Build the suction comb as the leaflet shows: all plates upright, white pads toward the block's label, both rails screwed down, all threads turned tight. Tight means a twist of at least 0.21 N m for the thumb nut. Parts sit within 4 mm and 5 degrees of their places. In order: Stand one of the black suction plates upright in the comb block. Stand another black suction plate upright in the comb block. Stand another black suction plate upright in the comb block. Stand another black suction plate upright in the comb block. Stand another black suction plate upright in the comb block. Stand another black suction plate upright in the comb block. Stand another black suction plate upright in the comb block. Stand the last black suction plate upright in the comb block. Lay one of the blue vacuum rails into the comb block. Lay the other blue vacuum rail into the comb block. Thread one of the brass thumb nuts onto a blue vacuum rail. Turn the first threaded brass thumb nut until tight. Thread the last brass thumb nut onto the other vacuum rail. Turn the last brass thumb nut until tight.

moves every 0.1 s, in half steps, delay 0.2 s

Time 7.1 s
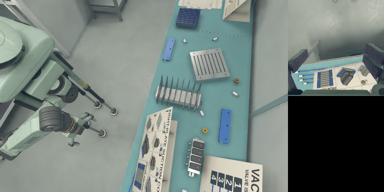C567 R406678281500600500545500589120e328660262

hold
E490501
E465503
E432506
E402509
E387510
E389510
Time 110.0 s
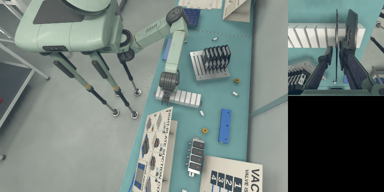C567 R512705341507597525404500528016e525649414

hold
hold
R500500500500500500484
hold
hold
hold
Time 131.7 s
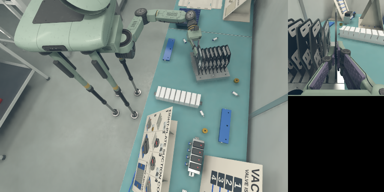C567 R560711409509527404400501491002e470705497

R500510500
R500512500
R501516502e496500501
R501512502
R501512502
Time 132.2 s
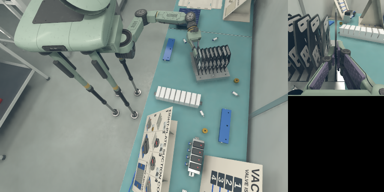C567 R560713409509526404400500491002e469707497

R501510502
R501508502
R501508502
hold
R501504502
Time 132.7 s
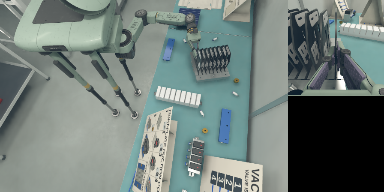C567 R560716409509526404400501491002e469708496

hold
hold
R503504501501500502514
R503504501501500502504
R501504502502500499500
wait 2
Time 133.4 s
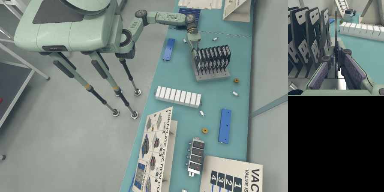C567 R560717409509526404400500491009e469708496

hold
hold
hold
R499498504
R498496511
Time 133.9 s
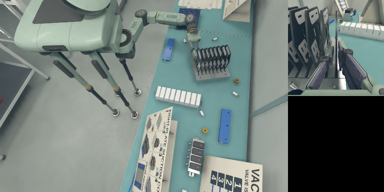C567 R560717409509527404400500491010e469708496

R499492522
R499488528
R497484535
R497484539
R495484540504500501500
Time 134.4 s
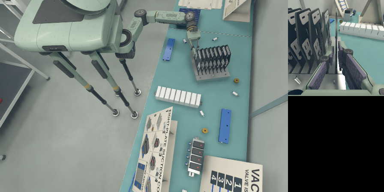C567 R560715413509527404400501491010e468707497

R493486534511500500500
R488486525522500503500
R485488518531498504500e491422510
R483492512533492503500
R484496510529488503500
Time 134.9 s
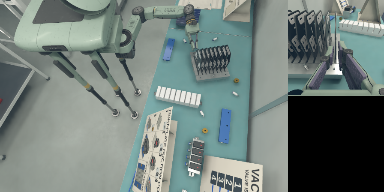C567 R558711422509535407400500491010e465701499

R491496505518490502500e484486503
hold
hold
R500502500
hold
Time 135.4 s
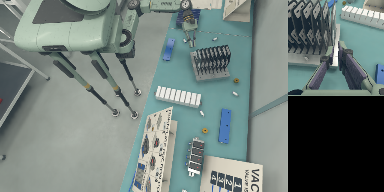C567 R555710424514553416401500484010e460690500

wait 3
R500500500500500500540
R497500503506490500540
R494498508514478504540
R489496510519472506540
R486496509521470505540e476542504
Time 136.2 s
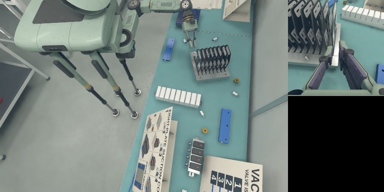C567 R555710425516554418402500482017e459689500

R486496509522468507535e514652497
R491498510520466508500e553690475
R489498510520468510500
R486496509519468512500
R482500508519470512500
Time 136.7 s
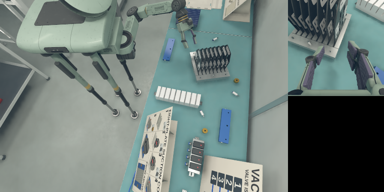C567 R551709427531568434409500458055e458708499

R484500508517470513500
R484500508515470514500
R482498510516468516500
R482498510517468517500
R484500508515470518500
